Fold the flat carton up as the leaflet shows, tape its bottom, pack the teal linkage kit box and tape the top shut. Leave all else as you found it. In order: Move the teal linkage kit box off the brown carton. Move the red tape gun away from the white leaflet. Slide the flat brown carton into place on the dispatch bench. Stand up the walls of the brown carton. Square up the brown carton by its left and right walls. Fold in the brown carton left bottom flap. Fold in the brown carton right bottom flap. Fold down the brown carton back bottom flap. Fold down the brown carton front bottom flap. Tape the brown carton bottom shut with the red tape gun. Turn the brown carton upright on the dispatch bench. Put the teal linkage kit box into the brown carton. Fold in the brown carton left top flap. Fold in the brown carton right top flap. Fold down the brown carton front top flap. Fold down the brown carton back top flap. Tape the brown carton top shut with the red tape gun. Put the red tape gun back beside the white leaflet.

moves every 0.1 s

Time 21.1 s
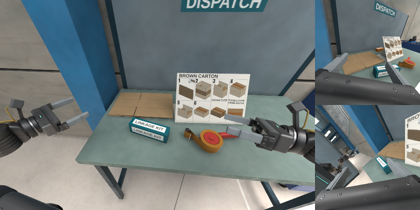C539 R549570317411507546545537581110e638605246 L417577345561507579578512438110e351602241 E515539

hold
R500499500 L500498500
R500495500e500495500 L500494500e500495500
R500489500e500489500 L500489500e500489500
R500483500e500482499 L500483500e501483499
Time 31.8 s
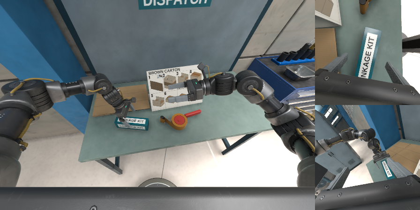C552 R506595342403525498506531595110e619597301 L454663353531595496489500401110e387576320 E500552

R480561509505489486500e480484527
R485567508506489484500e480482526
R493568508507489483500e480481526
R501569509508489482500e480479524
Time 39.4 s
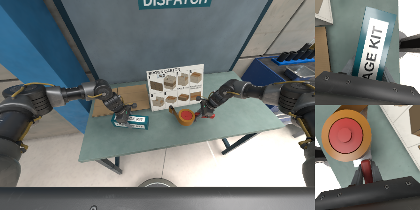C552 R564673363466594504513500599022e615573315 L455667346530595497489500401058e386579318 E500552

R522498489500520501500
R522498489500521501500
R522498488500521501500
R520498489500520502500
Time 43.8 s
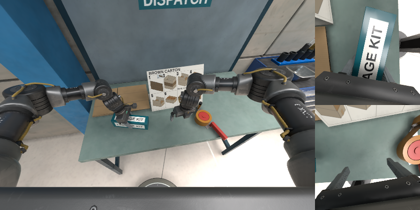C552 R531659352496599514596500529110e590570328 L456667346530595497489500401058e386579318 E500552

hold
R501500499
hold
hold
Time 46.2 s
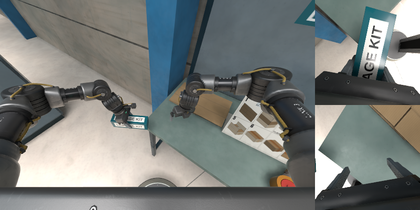C552 R531659352496599514596500529110e589570328 L455667346531595497490500401058e385579317 E500552

B500500567
B500500560
B500500554
L502498500 B500500546
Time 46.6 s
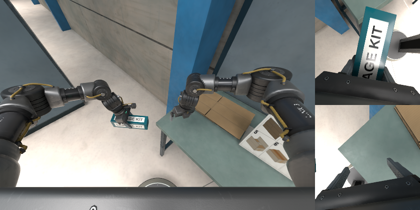C552 R531659352496599514596500529110e591570327 L455667346531595497490500401058e387579320 E500552

R502500499 B500500538
B500500528
L501498500500501501500 B500500518
B500500509
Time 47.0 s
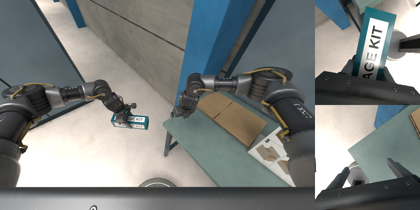C552 R531659352496599514596500529110e590570328 L455667346531595497489500401058e386579318 E500552

R502500499 L502498500 B504500502
B515500500
R501500501 B529500500
R500501504499500500500 B542500500
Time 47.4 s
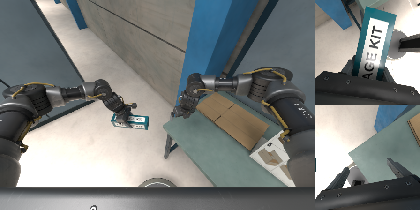C551 R531659353496599515596500530110e589570328 L455666347530595497489501401058e386579318 E500552

B551500500
B557500500
B560500500
B558500500
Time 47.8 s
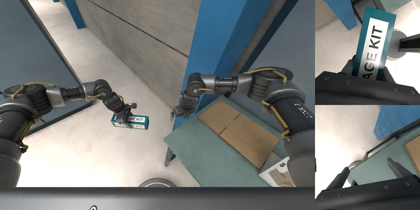C552 R531659351496599513596500529110e589570325 L455667346530595496489500401058e386579315 E500552

B552500501
B544500501
B532500500
B519500500
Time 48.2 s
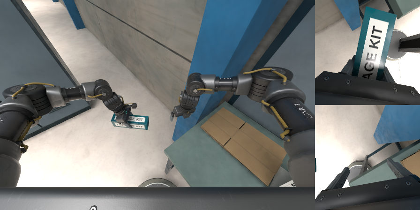C552 R531660351496599513596500529110e589569326 L455667345530595496489499401058e386579316 E500551

B506500498
B501500491
B499500479
R502500499 B499500467
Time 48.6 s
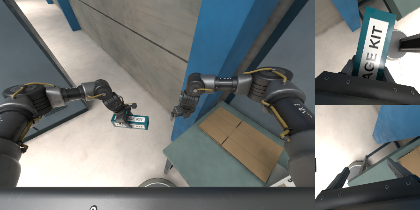C551 R532659352496599514596500530110e588570331 L456666346530595497489500401058e385579318 E500552

L502499502500500500500 B500500456
L503499502 B500500447
B500500438
B500500430
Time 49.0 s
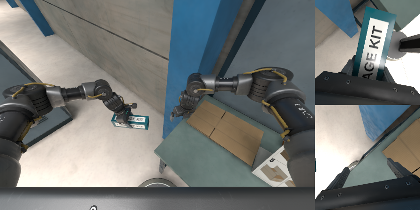C552 R532659351496599513596500529110e587570330 L456667346530595497489500401058e384579315 E500552

R502498497 L501497498 B500500425
B500500421
B500500418
B500500419
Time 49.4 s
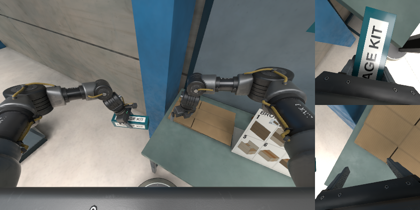C552 R532659351496599513596500530110e586570331 L456667346530595497489500401058e383579315 E500552

B500500420
B500500425
B500500429
B500500435
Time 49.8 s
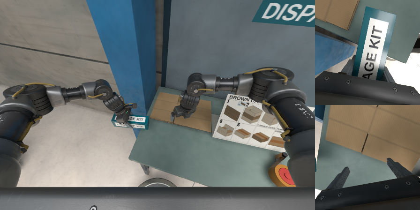C552 R532659352496599514596500530110e587570331 L456667346530595497489500401058e383579316 E500552

B500500443
R499500500 B500500453
L499498499 B500500463
R498499499 B500500474
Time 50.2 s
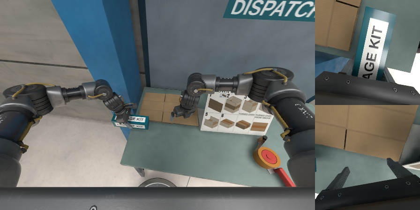C552 R532659352496599513596500529110e588570329 L456667346530595497489500401058e385579317 E500552

L498498499 B500500486
R498499499 L497498499
R498500500
hold
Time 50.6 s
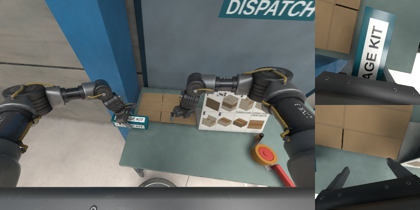C552 R531659352496599514596500529110e590570328 L455667346530595497489500401058e386579318 E500552

hold
hold
R502503513
R503507528500499500500
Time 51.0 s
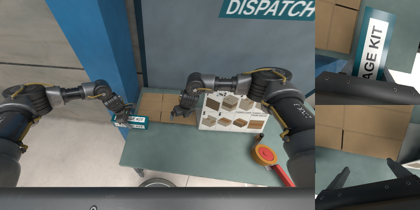C552 R532660355496599514596500530110e589570329 L455666346530595497489500401058e385579318 E500552

R505512544
R506515553500498500500
R508516559
R507515558501498500500
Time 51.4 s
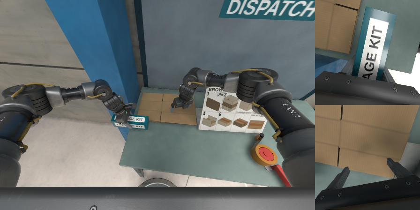C552 R534666375495599513595500532110e581572330 L455667346530595497489500401058e385579318 E500552

R506513549
R504510537501499500500
R502505521501499500500
hold
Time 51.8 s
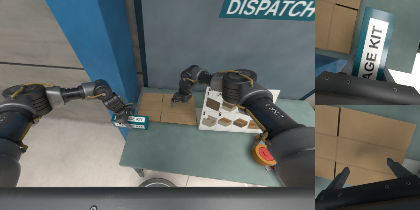C552 R536669388495599513594500533110e569575331 L455667346530595497489500401058e386579318 E500552

R501499501
hold
hold
hold
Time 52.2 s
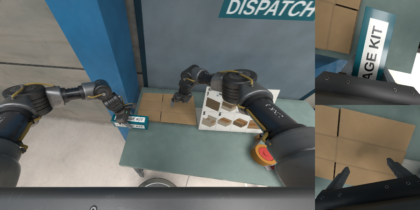C552 R535669388495599513594500533110e568575332 L455667346530595497489500401058e385579318 E500552

R500509501500499500500
R501519502500497500500
R501528502500496500500
R502529503500496500500
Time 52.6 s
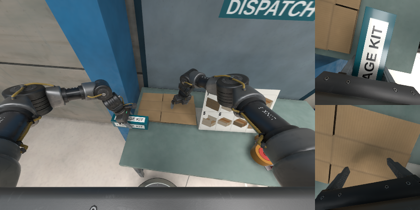C552 R536677389495599513593500537110e564579331 L455667346530595497489500401058e385579318 E500552

R500525502
R500518501
R500512500
R501509500
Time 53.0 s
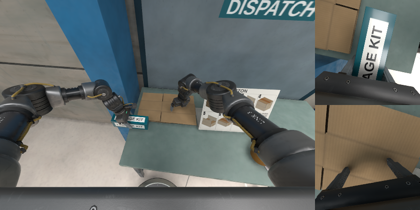C552 R536683389494599513592501538110e557585329 L455667346530595497489500401058e386579318 E500552

R501506500
hold
hold
hold
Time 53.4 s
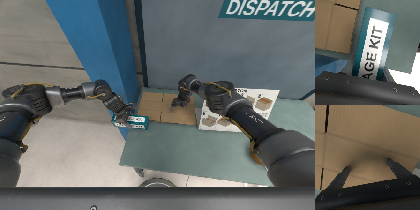C551 R536684390493599512592502538110e556586329 L455667346530595497489500401058e386579319 E500552

R497505488
R492504476
R487504462
R485504455500500498500
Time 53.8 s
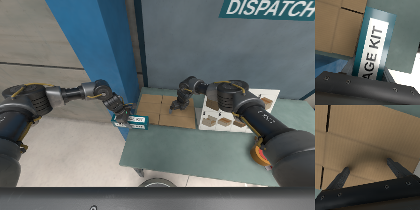C552 R532684380493599513593501538109e567584329 L455667346530595497489500401058e385579318 E500552

R483504450500501498500
R483504451e519503496
R484504451500502499500e514505496
R485504451499502499500e509507496
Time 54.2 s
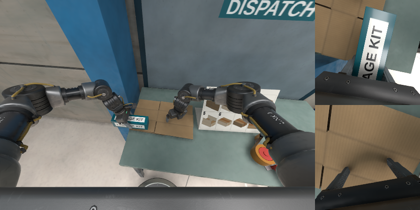C552 R526684363494599514594501535109e577585328 L455667346530595497489500401058e386579318 E500552

R487504450499503499500e506508496
R488504450499503499500e503510496
R489504450500503499500
R490504450500503498500
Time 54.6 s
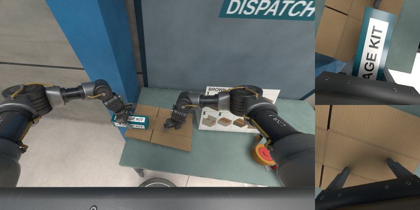C552 R521683345494599514595502530109e579588326 L455666346530595497489500401058e385579318 E500552

R493504448500504498500
R496504448500504498500
R500504449500504498500
R504504449499503498500
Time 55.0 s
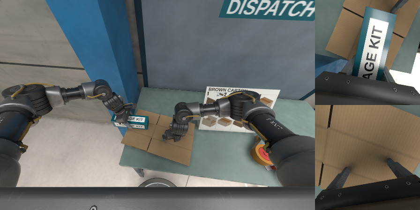C552 R519683326495599514597502524110e580592324 L455666346530595497489500401058e386579318 E500552

R509504449499503498500e494507498
R515504451500503498500e494500501
R522503454500503498500e499500500
R529503457500503497500e501498501 L502498501
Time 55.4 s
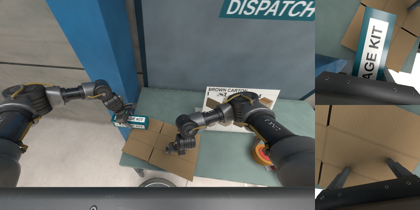C552 R525684308495599514598502519110e581594323 L455667346530595497489500401058e386579318 E500552

R536503463499502497500e510499498 L510500506500499500500
R542503468499501497500e521500494 L520502514500497500500
R547503475499501498500e537504486 L532504522500496500500
R549504480e546506479 L541505528500495500500
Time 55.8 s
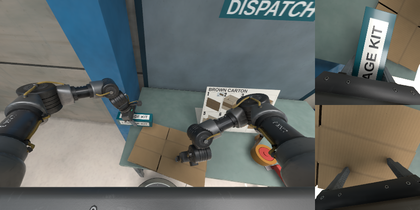C552 R540684297496599514599502516110e590594320 L464668352531595498493500400058e393580321 E500552

R550503485e554503474 L545505530500495500500
R551503488e558498468 L546506531501494500500
R551503492e561492463 L545506531501494500500
R551503494501499498500e560488458 L543506530501494500500
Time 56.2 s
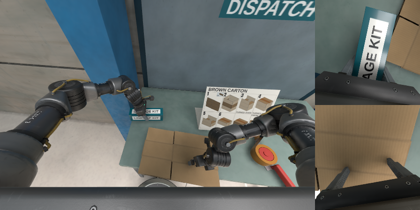C552 R558684293496599513599502517110e613593308 L481671364531595500500500400058e413583327 E500552

R545503497501498498500e551488460 L536504525501495500500
R536503498 L527502518
R522503500 L514500510501498501500
hold
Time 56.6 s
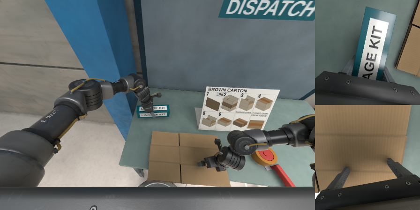C552 R569684292495599513598502518110e629588295 L490673371530595502505500400058e428583329 E500552

L499499501
hold
hold
R502505500500500500500 L500506500
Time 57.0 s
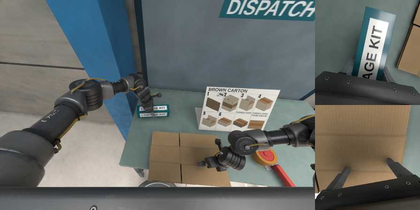C552 R569684292496599513598502518110e631588294 L490673371530595502505501400058e429583329 E500552

R503507500501501501500 L500514500499500499500
R506507496501504501500 L499520500
R509506492501507499500 L499518502
R512506489500509499500 L500514501
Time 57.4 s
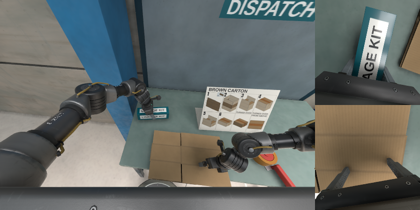C552 R571684291495599515599503513110e634588290 L490681371531595501505499400058e433587328 E500552

R513506487499510499500 L502511500500500501532
R514506486499510499500 L503505500
R513506485499511499500
R512506486499510499500
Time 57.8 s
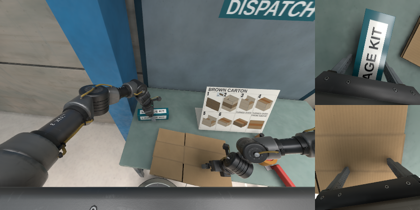C551 R574684287497599515600503500110e636588286 L490682371531595501505500400090e435588327 E500552

R509506489499509499500
R507506493 L499501500
hold
hold
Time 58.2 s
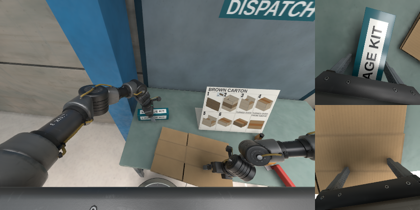C552 R576684285498599515600503494110e638588284 L490683371531595501505500400090e435588327 E500552

R503506498
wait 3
L502500500
L503500501
hold
hold
